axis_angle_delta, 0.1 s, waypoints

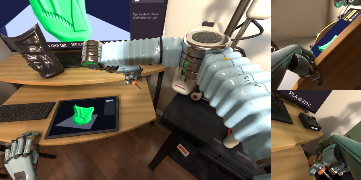R 618 -23 146, 0 0 -100, 63 -77 0, 31, tips 16 66 127, 25 114 127, 7 113 127, -10 65 57, -22 62 51. L 432 410 -13, 96 13 -24, -24 -3 -97, 25, tips 16 -69 127, 25 -110 127, 6 -111 128, -11 -110 122, -28 -106 106. Head -5 42. Camera 180 -6 474, 74 -6 -67, -9 -100 0

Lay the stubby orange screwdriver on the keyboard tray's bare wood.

right position: -0.7 -0.7 -0.9; rotation: -0.08 0.09 -0.99 4.7; gripper: 1.7; thumb: 0.0 0.5 -0.1; index: -0.1 -0.5 -0.1; middle: 0.0 -0.4 -0.1; ring: 0.0 0.0 0.0; little: 0.1 0.0 0.0
left position: -0.3 -0.1 0.0; rotation: -0.22 0.97 -0.03 1.6; gripper: 1.0; thumb: 0.1 -1.3 -0.3; index: -0.1 1.1 -0.2; middle: 0.0 0.8 -0.1; ring: 0.0 0.1 0.0; little: 0.0 0.0 0.0
head: 0.5 0.2
